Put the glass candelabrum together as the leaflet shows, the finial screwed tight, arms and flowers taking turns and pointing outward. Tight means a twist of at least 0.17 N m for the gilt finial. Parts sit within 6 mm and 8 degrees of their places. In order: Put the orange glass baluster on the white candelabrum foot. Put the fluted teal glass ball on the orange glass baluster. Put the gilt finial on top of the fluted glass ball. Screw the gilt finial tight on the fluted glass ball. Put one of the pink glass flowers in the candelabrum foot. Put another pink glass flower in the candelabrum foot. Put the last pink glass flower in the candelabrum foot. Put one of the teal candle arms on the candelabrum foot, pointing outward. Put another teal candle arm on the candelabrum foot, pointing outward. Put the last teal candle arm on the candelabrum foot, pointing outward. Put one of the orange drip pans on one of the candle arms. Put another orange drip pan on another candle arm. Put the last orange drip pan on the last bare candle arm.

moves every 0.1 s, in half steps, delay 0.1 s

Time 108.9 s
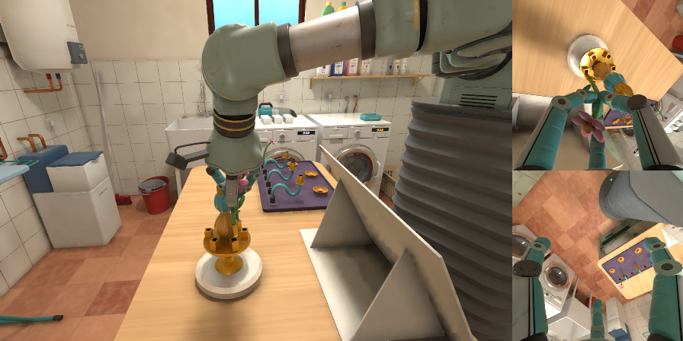C522 R647470509500600500412500452142t500418647i571541647m429541647e710438524 L489553353490593536414474545002t500510645i508495644m493496644e563484319

hold
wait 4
L504502498503498505500
L506508500505496510500
L506514500
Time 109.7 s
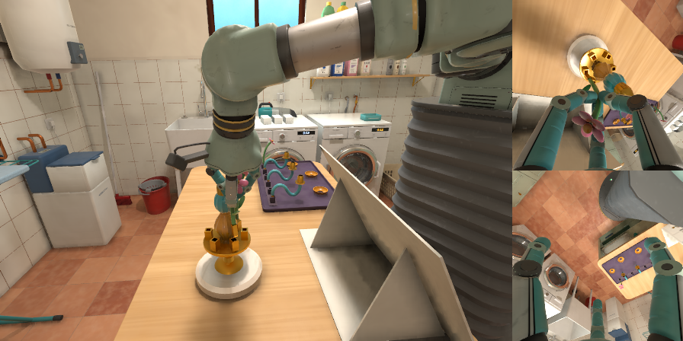C522 R647470509500600500412500452142t500418647i571541647m429541647e710438524 L489554353490593536414473544002t500510645i508495644m493496644e564485319

L506514500503498505500
L503512500
L503512500
L503510500
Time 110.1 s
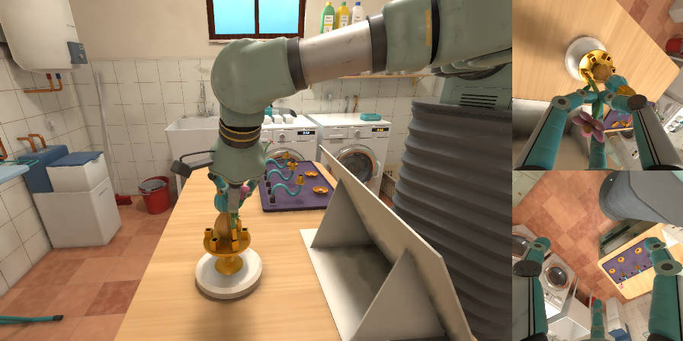C522 R647470509500600500412500452142t500418647i571541647m429541647e710438524 L490557353486591538415469542002t500510645i508495644m493496644e566487318

L503510500
L504506498i473519475m526516478
hold
hold
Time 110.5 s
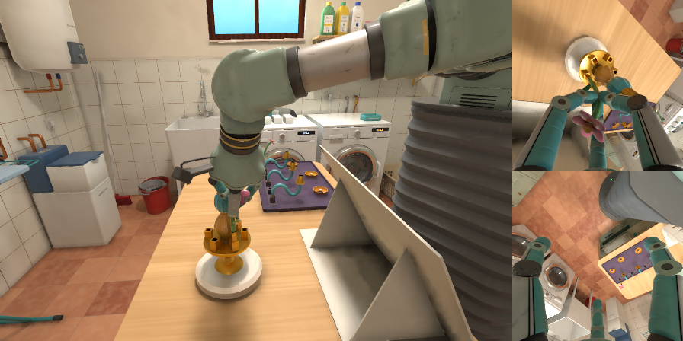C522 R647470509500600500412500452142t500418647i571541647m429541647e710438524 L490559353486591538415469542002t500510645i508495644m493496644e566488318

hold
hold
L503504500
L503512500
L503518500
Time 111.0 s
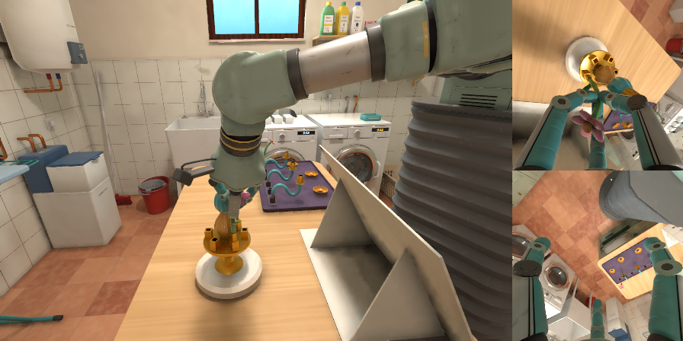C522 R647470509500600500412500452142t500418647i571541647m429541647e710438524 L490560353486591538415469542002t500510645i508496644m493496644e566489318

L503516500
L501510498
hold
L504498498
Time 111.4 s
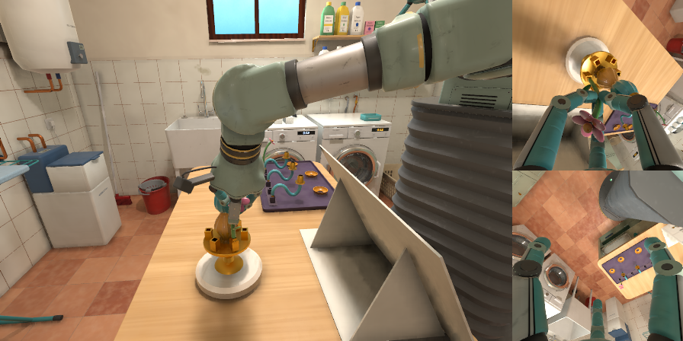C522 R647470509500600500412500452142t500418647i571541647m429541647e710438524 L489562353486591538415469542002t500510645i508496644m493496644e565490318

hold
hold
hold
Lt500488493i485510489m514509491
Lt500499500i499500500m501500500
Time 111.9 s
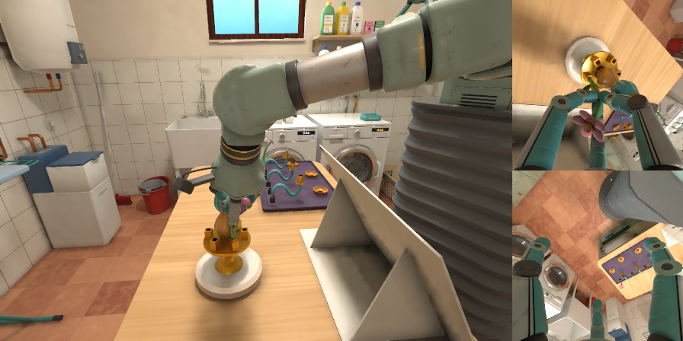C522 R647470509500600500412500452142t500418647i571541647m429541647e710438524 L490563353486591538415469542002t500510645i508496644m493496644e565490318

Lt500501500i501499500m499499500
Lt500502500i502499500m498499500
L503498500t500503499i503499499m497499499
Lt500505500i505498500m495497500
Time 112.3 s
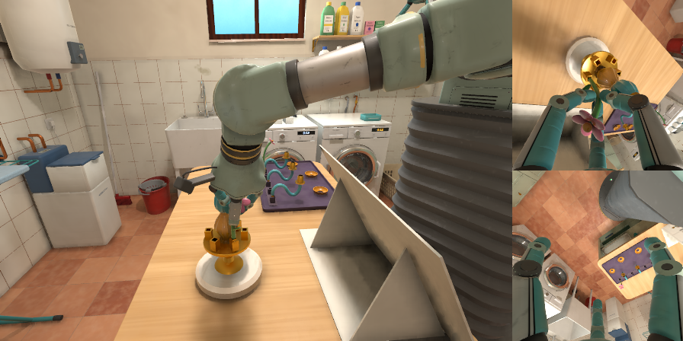C522 R647470509500600500412500452142t500418647i571541647m429541647e710438524 L490562353486591538415469542008t500513645i510494645m491494645e565490318

Lt500506501i505497501m494497501
Li505497502m495497502
L504492495t500509501i509494502m491495502
L508482488t500509501i509494501m491495501
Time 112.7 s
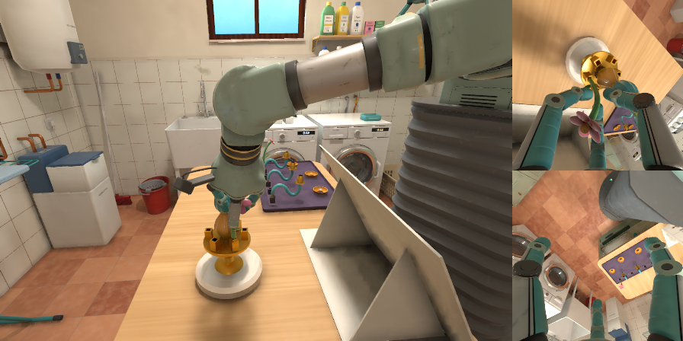C522 R647470509500600500412500452142t500418647i571541647m429541647e710438524 L490563353486591538415469542020t500519646i515492646m485491645e565490318

L511472481t500507500
L514462475t500512500i511494500m488493500
L516452472t500506500i506497500m494496500e518482491
L518440466t500511500i510494500m489494500e522480490
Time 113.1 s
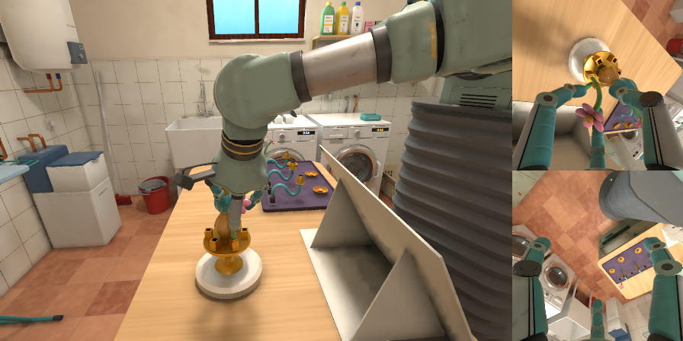C522 R647470509500600500412500452142t500418647i571541647m429541647e710438524 L491559350486591538415469542043t500530646i525485647m475486646e567488317

L519432469499502502500i507496500m493496500e521472491
L518426476499504504500
L517430499496514507500
L515434531492526512500t500501500
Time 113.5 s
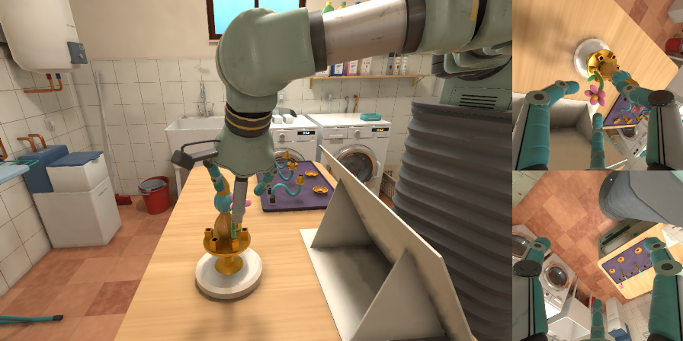C522 R647470509500600500412500452142t500418647i571541647m429541647e710438524 L493549345485591538415469543064t500540646i535480647m465480647e571484315

L517442567486540517500t500501500i501499500m499499500
L516452595482550521500t500501500
L518462615482558524500t500502500i502499500m498499500
L519474623482560524500e473486516
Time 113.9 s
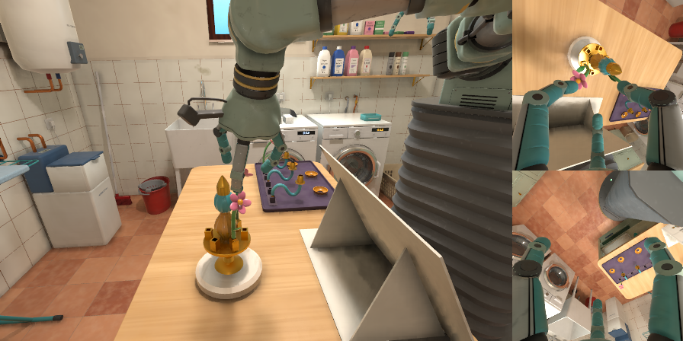C522 R647470509500600500412500452142t500418647i571541647m429541647e710438524 L495539354485593535428465561067t500541646i536479647m464479646e572477316

L520486627485562524500t500502500
L521496630486560522500
L521502630485560521500i502499500m498499500
L522506632486560520500t500501500
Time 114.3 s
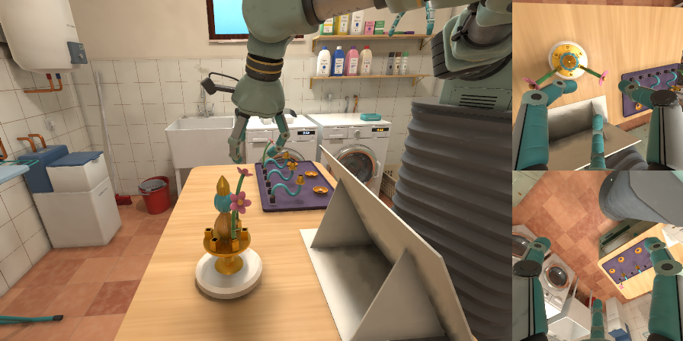C522 R647470509500600500412500452142t500418647i571541647m429541647e710438524 L498537375483594531459465584070t500543646i537479647m463479646e567475319

L522510632486560520500t500502500e429506547
L522514632486560520500e424514553
L521514633486560520500i501499500m499499500e417518564
L522514632486560520500t500501500e414522574
